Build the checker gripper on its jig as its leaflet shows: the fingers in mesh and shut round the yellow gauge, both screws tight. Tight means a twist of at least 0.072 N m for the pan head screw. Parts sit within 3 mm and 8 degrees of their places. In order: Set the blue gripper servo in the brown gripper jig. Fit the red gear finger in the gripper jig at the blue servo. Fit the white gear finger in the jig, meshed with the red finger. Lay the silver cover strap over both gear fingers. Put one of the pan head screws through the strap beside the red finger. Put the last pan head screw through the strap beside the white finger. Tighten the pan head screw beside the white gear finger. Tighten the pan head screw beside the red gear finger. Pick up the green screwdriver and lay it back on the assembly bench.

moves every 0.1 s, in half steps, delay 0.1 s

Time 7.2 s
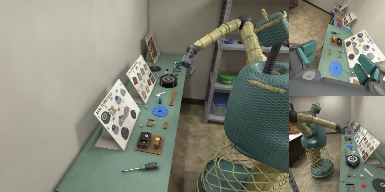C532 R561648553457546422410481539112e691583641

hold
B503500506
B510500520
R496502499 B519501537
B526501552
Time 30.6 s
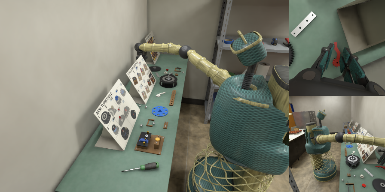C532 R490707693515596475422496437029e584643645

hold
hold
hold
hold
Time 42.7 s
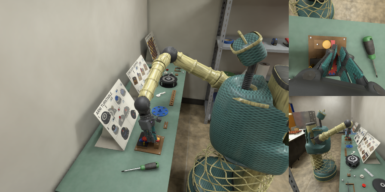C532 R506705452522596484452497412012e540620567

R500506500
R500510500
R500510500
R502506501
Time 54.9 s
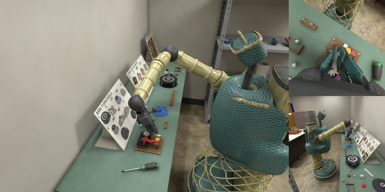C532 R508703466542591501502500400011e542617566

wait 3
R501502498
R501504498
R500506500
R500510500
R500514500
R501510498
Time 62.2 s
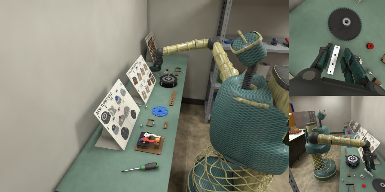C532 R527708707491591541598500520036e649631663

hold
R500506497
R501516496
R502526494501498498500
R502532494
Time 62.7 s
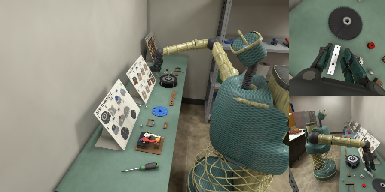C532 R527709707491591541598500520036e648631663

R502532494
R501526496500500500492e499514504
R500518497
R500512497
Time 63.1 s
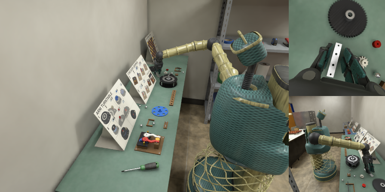C532 R528717706492591541598499521031e647634664

R500504497
hold
R501498498500500500472
hold
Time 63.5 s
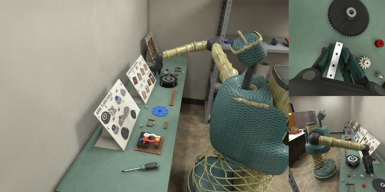C532 R528718706492591541598499521024e647634664

hold
hold
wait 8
R500480497
R500458497500504503500
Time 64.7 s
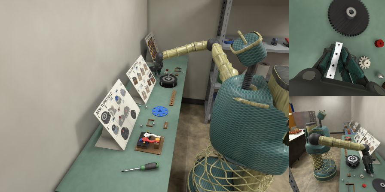C532 R528718706492591541598499521021e648633664

R497432490498510509500
R496416479498516516500e530490497
R494412452495522526500e544498501
R492422428492524534500e550504503
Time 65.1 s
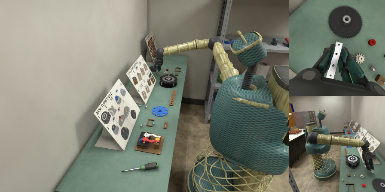C532 R527705704488590541599506515021e651631663

R489444406488526539500e548512504
R485470391483528539500e539518505
R483488384479530534500e520512503
R484496382477534527500e503500500
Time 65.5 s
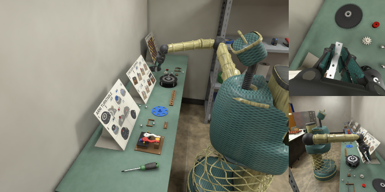C532 R524693682469588537593536490021e662633664

R484502379476536522500e488488496
R485502378475538519500e478478493
R485502381474540518500e472472491
R485502381474540518500e466470489
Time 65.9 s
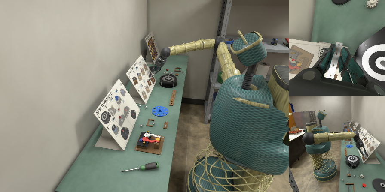C532 R521693656464588531578546459021e658629663

R485502381472540517500e462468487
R487502382471542515500e461466485
R486502384471542515500e455466483
R484502385471544515500e452466481
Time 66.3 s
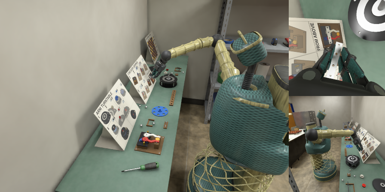C532 R518693632462589526555544429021e649621659

R484502385469544514500e449466478
R487502385469544514500e447466477
R487502385469544511500e444464475
R484502385469544511500e440464470
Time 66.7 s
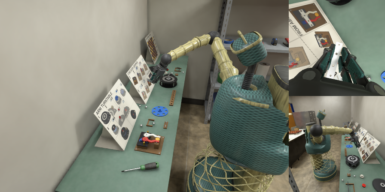C532 R515693610460589520527533409021e641615656

R484502385469544511500e440466467
R487502385467546510500e438466466
R487502385466546509500e435468463
R484502385467544507500e433468459
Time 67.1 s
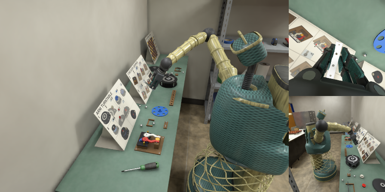C532 R512693586459590514492512401021e628607648

R486502386467544507500e434470455
R486500386466544505500e434470452
R484500385466544505500e432472448
R484502385466544505500e432474444
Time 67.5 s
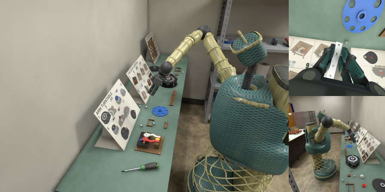C532 R509692559457590506456485411021e610598635

R486504384466544502500e432476441
R487502382467544500500e432478438
R484502382467542500500e432480434
R484502382467542500500e436482432
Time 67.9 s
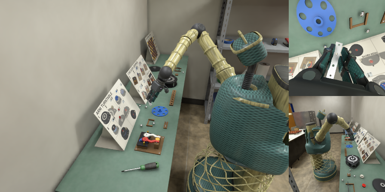C532 R506693534457590499431466436021e595592621

R485500381467540497500e436484429
R485502381468540496500e438486426
R485502378468538496500e440490424
R486502379466536492500e440500430
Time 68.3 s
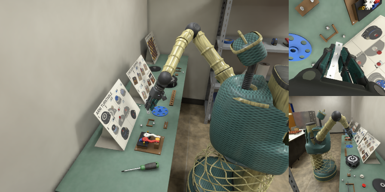C532 R503693512457590493417457465021e585589609

R487500382463532482500e438520450
R486502386462528471500e432544471
R488504390461524463500e426564482
R488504393462522461500e433556472
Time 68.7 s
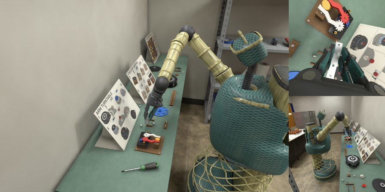C532 R500693487466592480407464497021e572593596

R490508397468520463500e451520442
R490514407476518469500e466492422
R491522426484516478500e477484425
R492530448491512486500e484486435
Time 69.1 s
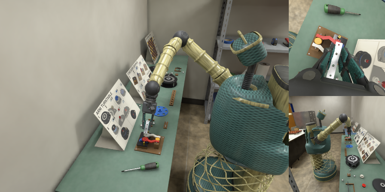C532 R498695463487592462402494519021e560597581

R495530474495508494500e491490456
R497524490e499492474
R500512500e501494488
R500504500e501498496
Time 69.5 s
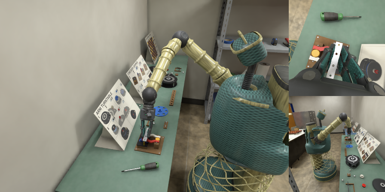C532 R497700458490591460403499524021e559595575

Re498500499
hold
R500500500
hold
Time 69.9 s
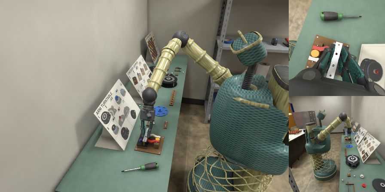C532 R497701459489591460403499524021e558595574

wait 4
R500500500
hold
hold
R499502502
R496506502498500499500e502496494
R494508501e503494490
R496506499e504492488
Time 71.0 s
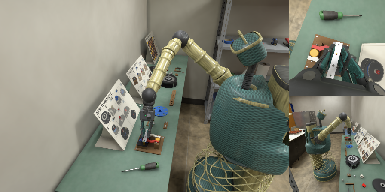C532 R497702459490591459403500524021e559595573

R498506499e505488486
R500504500e505486486
R500504500e507486488
Re507488488
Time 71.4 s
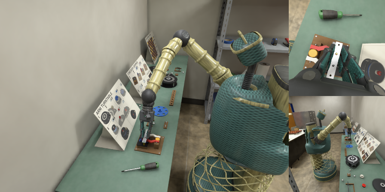C532 R496703459490591459403500524021e560592570

R500504500
R500504500e506488485
R500506500e507486480
R501506498e508486483
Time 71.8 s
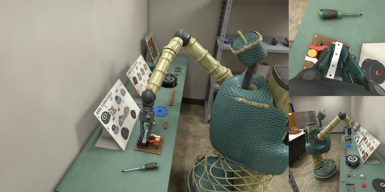C532 R496704459490591459403500524021e561590567

R502508501e504492488
R500500500e499502502
Re498504506
hold
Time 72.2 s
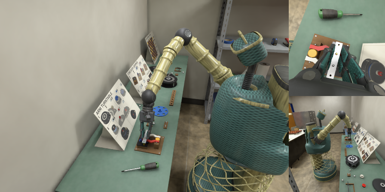C532 R496704459490591459403500524021e561589566

hold
hold
hold
R500500500500500500510
R500500500500500500507
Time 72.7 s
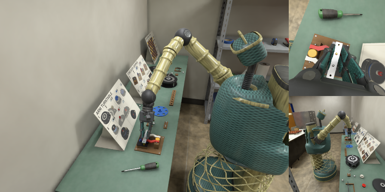C532 R496704459490591459403500524021e561589567

hold
hold
hold
R501486498
R502468501499500502494
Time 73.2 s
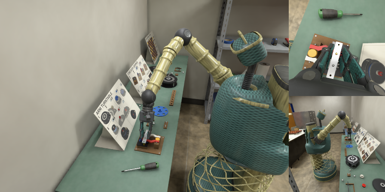C532 R496704459490591459403500524028e561590567

R514462518504494508500
R529470542511484518500
R539484555520476530500e571434496
R541494561529470542500e588418467
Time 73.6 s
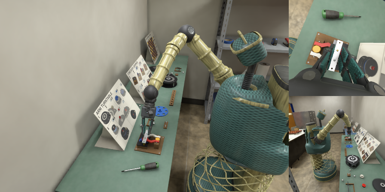C532 R500697465484591462402489516022e572579568

R542500564536466545500e599412439
R543500563540464540500
R546500565538458529500
R550500570538450513500e544480528
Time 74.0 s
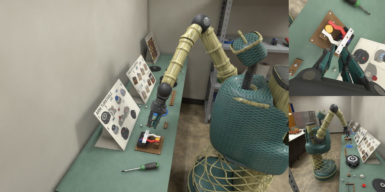C532 R508697477465591477408462489022e588565557

R550504573536446492500
R548508572536450472500
R546514562531454463500e442572622
R543520553525458461500e441572594
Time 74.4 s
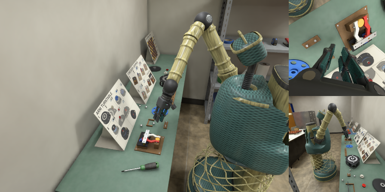C532 R519697492473596489420472447022e590568573

R535532547518466466500e450562560
R523542533511472476500e457548533
R514540515505482486500e466532512
R506530505502492494500e476518499
